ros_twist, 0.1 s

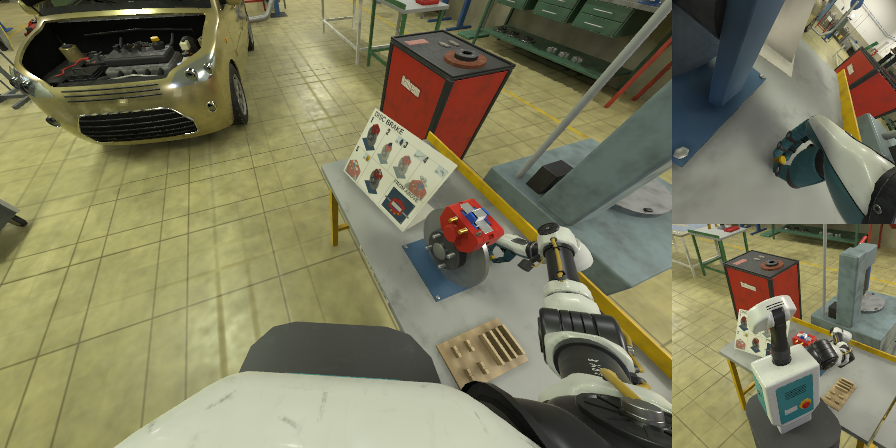R 468 -536 756, 0 0 -100, 92 40 0, 6, tips 14 35 125, 24 54 126, 6 58 126, -10 40 65, -21 39 59. Base. Camera 72 -2 1478, 58 3 -82, 5 -100 0

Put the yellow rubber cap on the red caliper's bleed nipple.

twist: {linear: {x: -0.003, y: 0.000, z: 0.085}, angular: {x: 0.00, y: 0.00, z: 0.00}}
gripper: {position: 0.000}
thumb: {thumb_x: 0.006, thumb_y: 0.014, thumb_z: -0.005}
index: {index_x: 0.000, index_y: 0.000, index_z: 0.000}
middle: {middle_x: 0.000, middle_y: 0.000, middle_z: 0.000}
ring: {ring_x: 0.000, ring_y: 0.000, ring_z: 0.000}
little: {little_x: 0.000, little_y: 0.000, little_z: 0.000}
cmd_vel: {linear: {x: 0.000, y: 0.000}, angular: {z: 0.00}}
